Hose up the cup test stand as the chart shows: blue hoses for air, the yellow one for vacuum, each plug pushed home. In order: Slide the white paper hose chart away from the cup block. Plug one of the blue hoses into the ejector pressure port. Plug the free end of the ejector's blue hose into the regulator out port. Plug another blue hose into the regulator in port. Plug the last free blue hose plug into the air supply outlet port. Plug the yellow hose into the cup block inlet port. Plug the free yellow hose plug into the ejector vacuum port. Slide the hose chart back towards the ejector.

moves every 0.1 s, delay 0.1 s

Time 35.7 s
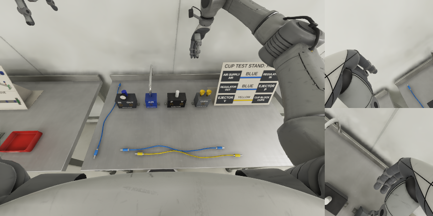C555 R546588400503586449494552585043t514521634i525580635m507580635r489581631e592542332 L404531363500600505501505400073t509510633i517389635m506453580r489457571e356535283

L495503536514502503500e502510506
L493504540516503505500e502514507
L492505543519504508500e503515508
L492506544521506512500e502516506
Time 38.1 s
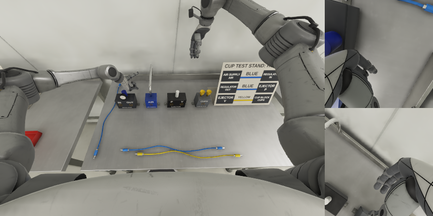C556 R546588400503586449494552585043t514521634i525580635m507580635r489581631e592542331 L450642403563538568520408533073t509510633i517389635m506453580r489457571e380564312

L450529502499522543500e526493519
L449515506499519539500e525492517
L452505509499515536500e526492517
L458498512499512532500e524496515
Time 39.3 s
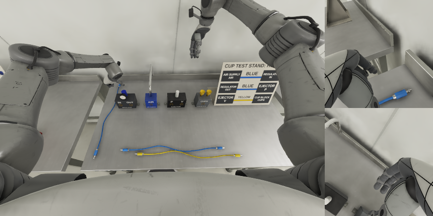C556 R546588400503586448494552585043t514521634i525580635m507580635r489581631e592542331 L406653411510592539600491496073t509510633i517389635m506453580r489457571e398555325

hold
hold
L501498497
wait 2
Lt500498501i499500500
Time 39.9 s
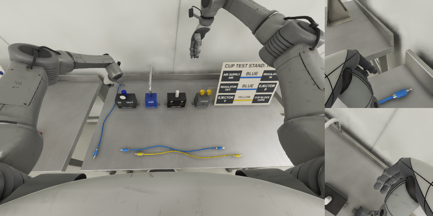C556 R546588400503586448494552585043t514521634i525580635m507580635r489581631e592542331 L406653410510592539600491497073t509510633i517389635m506453580r489457571e398554325

Lt501494501i500504501
Lt502491501i500507501
Lt502490500i500509500
Li500509499
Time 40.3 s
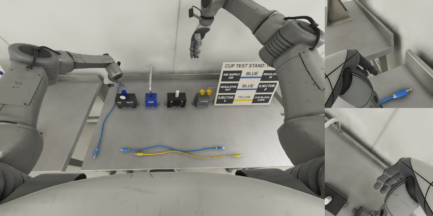C556 R546588400503586448494552585043t514521634i525580635m507580635r489581631e592542331 L406653410510592539600491497063t510503634i516396636m506453580r489457571e398554325

Li500510498
Lt501498499i500510495
Lt501494499i500510492
Lt502491496i500509490
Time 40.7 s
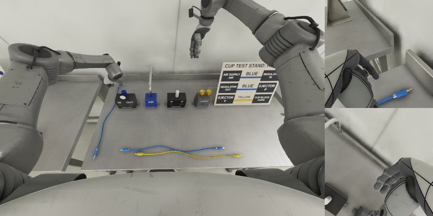C556 R546588400503586448494552585043t514521634i525580635m507580635r489581631e592542331 L406653410510592539600491497049t511497634i516410632m506453580r489457571e398555325

Lt502490492i500509493
Lt503491490i501509497
Lt502491493
Lt502490496i501505500
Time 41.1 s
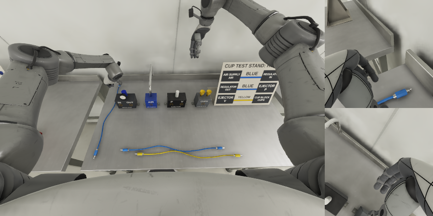C556 R546588400503586448494552585043t514521634i525580635m507580635r489581631e592542331 L406653410510592539600491497029t514483624i517423623m506453580r489457571e398555325

Lt501492499i500504500
Lt501494499
Lt501495500
Lt500496498i502509497m500500499r500500499
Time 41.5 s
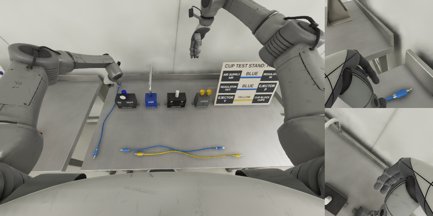C556 R546588400503586448494552585043t514521634i525580635m507580635r489581631e592542331 L406653410510592539600491497018t516474622i517427623m506453580r489457571e398555325

Lt500500501i500501500m500500501r500499500
Lt500497500i500502500m500500501r500499500
L501504504t500500501i499496502r500500501
L501512512499499501500r500501500
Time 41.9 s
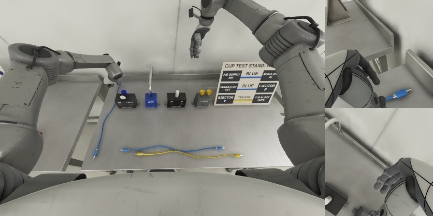C556 R546588400503586448494552585043t514521634i525580635m507580635r489581631e592542331 L406654411510592539600491497013t516471622i518430623m507453580r489456571e398555325

L501518517498499501500
L502521520498499500500i500499500
L501520516499499500500
L500517508
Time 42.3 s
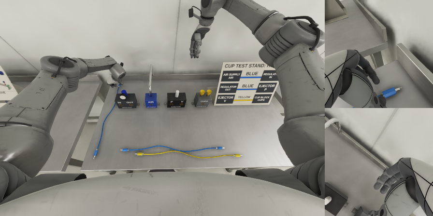C556 R546588400503586449494552585043t514521634i525580635m507580635r489581631e592542331 L406663419509593535600491499015t516471622i518427624m507453581r489457571e408565328

L500513503
L501511500
L500507498500500501500
L501503498
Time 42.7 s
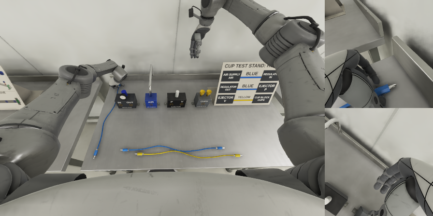C556 R546588400503586449494552586043t514521634i525580635m507580635r489581631e592542331 L406668421508593536600492499014t516471622i518428623m507453581r489457571e416574328

hold
hold
Lt500499500i499498502
Lt501496500i500502502
Lt501495500i500503502
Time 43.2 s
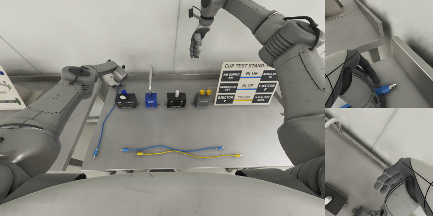C555 R546588400503586449494552585043t514521634i525580635m507580635r489581631e592542332 L406668422507593535600492499014t516471622i518429622m507453581r489457571e417575329

Lt501495500i500503501
L503502497500500499500t501495500i500503501
Lt501495500i500503501
Lt501495500i500503501
